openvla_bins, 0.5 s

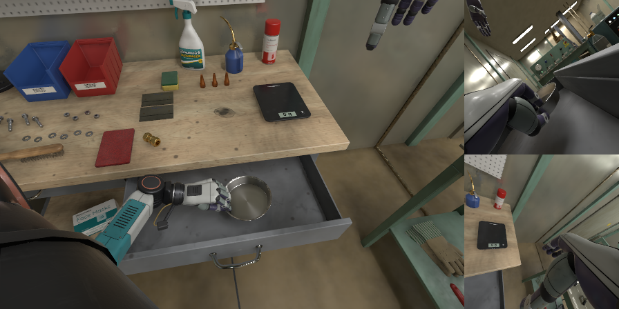R 240 -204 370, 0 64 77, 58 -62 52, 93, tips 15 -10 122, 21 103 119, 4 105 123, -13 105 119, -28 101 98. L -20 158 699, 60 48 64, -79 43 43, 0, tips 16 -42 120, 22 -58 122, 4 -53 122, -12 -54 118, -26 -61 108. Camera 1457, 0 -64 -77

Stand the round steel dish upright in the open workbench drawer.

128 128 128 128 128 128 255 128 128 128 128 128 128 128 128 128 128 128 128 128 128 128 128 150 154 128 128 128 0 128 128 128 128 128 128 128 128 128 128 128 128 128 128 128
